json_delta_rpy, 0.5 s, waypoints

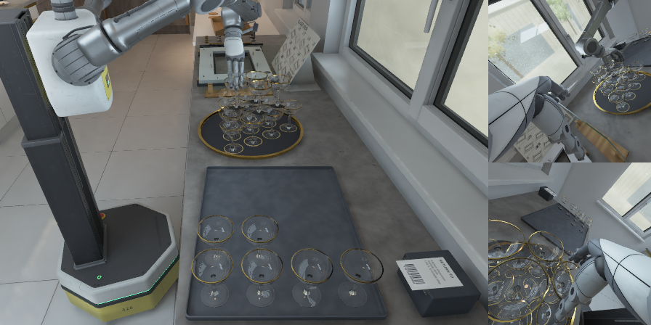R 591 -80 226, 0 0 -100, -28 -96 0, 104, tips 9 -10 133, 24 108 136, 6 112 135, -11 113 132. L 517 348 384, 23 -21 -95, -71 63 -31, 104, tips 9 10 133, 25 -112 135, 6 -113 135, -11 -113 131. Base. Camera 227 -1237 704, 26 77 -58, 95 -32 0

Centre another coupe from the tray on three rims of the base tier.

{"right": {"position": {"x": -1.3, "y": -2.2, "z": 36.7}, "rotation": {"roll": 0.0, "pitch": 0.1, "yaw": 0.0}, "thumb": {"thumb_x": -0.2, "thumb_y": 0.3, "thumb_z": 0.7}, "index": {"index_x": 0.3, "index_y": 4.6, "index_z": -1.7}, "middle": {"middle_x": -0.1, "middle_y": 0.8, "middle_z": -0.1}, "ring": {"ring_x": -0.1, "ring_y": 0.2, "ring_z": 0.0}}, "left": {"position": {"x": -0.1, "y": -0.1, "z": 0.1}, "index": {"index_x": 0.1, "index_y": 0.0, "index_z": 0.0}, "middle": {"middle_x": 0.1, "middle_y": 0.0, "middle_z": 0.0}}, "base": {"forward": 0.1, "left": 0.1, "turn_left": 0.0}}
